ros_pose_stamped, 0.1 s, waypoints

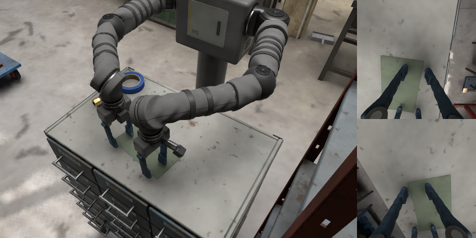R 651 -2 27, -1 0 -100, -98 17 1, 50. L 680 160 25, 0 -1 -100, 98 -17 0, 50. Camera 1036 476 778, -56 -36 -75, -55 83 1
right_pose: {position: {x: 0.6511, y: -0.0018, z: 0.0267}, orientation: {x: 0.642, y: -0.766, z: -0.002, w: 0.002}}
right_gripper: {position: 0.0504}
left_pose: {position: {x: 0.6798, y: 0.1598, z: 0.0255}, orientation: {x: 0.766, y: 0.643, z: -0.004, w: 0.001}}
left_gripper: {position: 0.0500}

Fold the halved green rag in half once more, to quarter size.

right_pose: {position: {x: 0.6513, y: -0.0016, z: 0.0270}, orientation: {x: 0.644, y: -0.765, z: 0.000, w: -0.001}}
left_pose: {position: {x: 0.6801, y: 0.1600, z: 0.0255}, orientation: {x: 0.764, y: 0.646, z: -0.002, w: 0.002}}
